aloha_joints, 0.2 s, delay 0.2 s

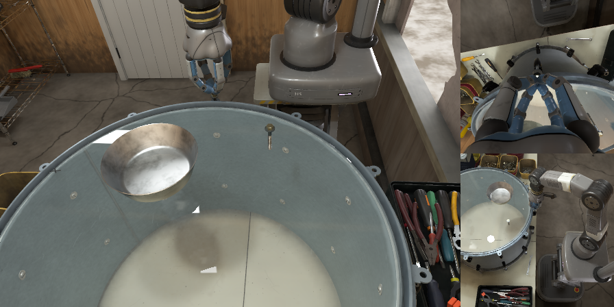R joints 36 11 104 0 64 -71, 302 -203 388, 0 -1 -100, 82 58 -1, 4, tips 0 -9 124, 9 0 124, 0 9 124, -9 0 123. Torso joints 330. Camera 822 -83 751, -68 -13 -72, -11 99 -8
[0.620, 0.200, 1.814, -0.007, 1.125, -1.235, 0.03, 0.000, -0.009, 0.124, 0.009, 0.000, 0.124, 0.000, 0.009, 0.124, -0.009, 0.000, 0.123, 0.330]

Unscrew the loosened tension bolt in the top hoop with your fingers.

[0.618, 0.205, 1.813, -0.008, 1.127, -0.356, 0.02, 0.000, -0.008, 0.123, 0.008, 0.000, 0.123, 0.000, 0.008, 0.123, -0.008, 0.000, 0.123, 0.330]
